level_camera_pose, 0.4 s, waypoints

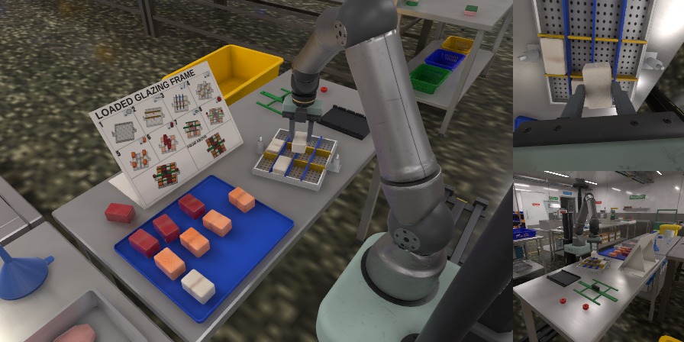R 128 633 899, 0 100 0, 97 0 -24, 41. Base. Camera 749, -1 65 76, 100 1 0
R532658475500600500597500476041 B500500500

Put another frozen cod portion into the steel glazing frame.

R543661496500600500593500462039
